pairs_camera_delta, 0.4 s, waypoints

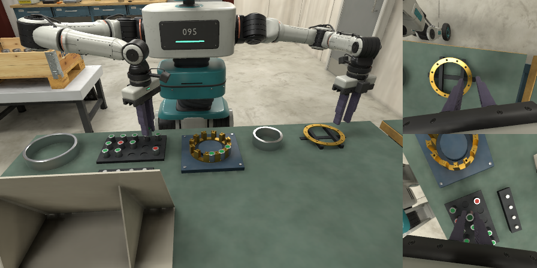R -179 -15 865, 2 84 54, -45 49 -74, 21. L 513 -52 936, 2 84 55, 95 -18 25, 34. Base. Camera 1405, -2 -84 -55

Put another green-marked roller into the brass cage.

R: position x=+134 y=+21 z=-56 grip=-21 | L: position x=+0 y=+0 z=+0
